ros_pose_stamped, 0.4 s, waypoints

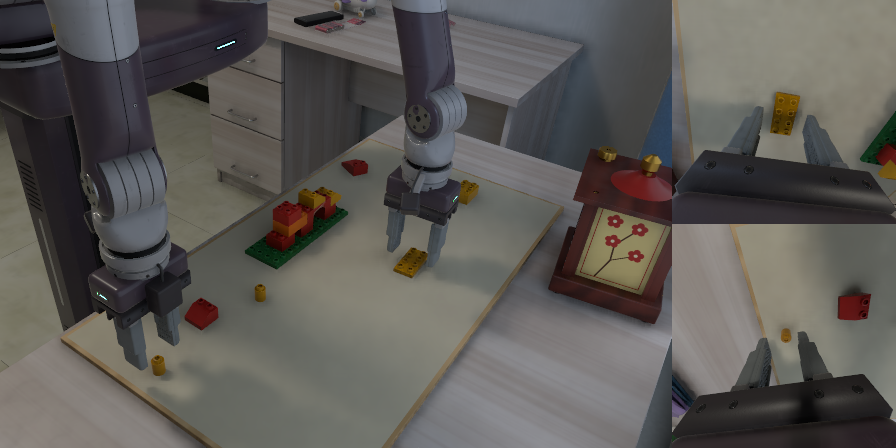R 347 -269 57, 0 0 -100, -1 100 0, 37. L 483 113 40, 0 0 -100, -100 -9 0, 54. Base. Camera 791 -567 583, -46 69 -57, 81 58 5
right_pose: {position: {x: 0.3472, y: -0.2690, z: 0.0574}, orientation: {x: 0.006, y: -1.000, z: 0.001, w: 0.002}}
right_gripper: {position: 0.0374}
left_pose: {position: {x: 0.4829, y: 0.1129, z: 0.0396}, orientation: {x: 0.737, y: -0.676, z: 0.001, w: 0.001}}
left_gripper: {position: 0.0541}
base: {forward: 0.0000, left: 0.0000, turn_left: 0.000}

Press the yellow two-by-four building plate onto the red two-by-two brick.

right_pose: {position: {x: 0.3472, y: -0.2690, z: 0.0573}, orientation: {x: 0.006, y: -1.000, z: 0.001, w: 0.002}}
left_pose: {position: {x: 0.4826, y: 0.1116, z: 0.0215}, orientation: {x: 0.737, y: -0.676, z: 0.001, w: 0.000}}
